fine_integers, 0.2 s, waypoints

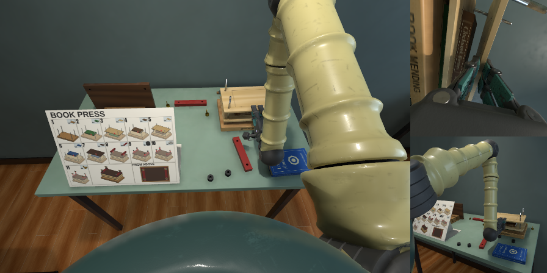R 673 -394 115, 98 -19 0, 1 1 100, 9. Head -14 52. Camera 123 -19 721, 60 -15 -78, -25 -97 0
67282,-39361,11545,12916,10743,10606,875,-2513,9021

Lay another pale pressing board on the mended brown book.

67326,-39353,11059,12858,10692,10635,0,-2504,9020
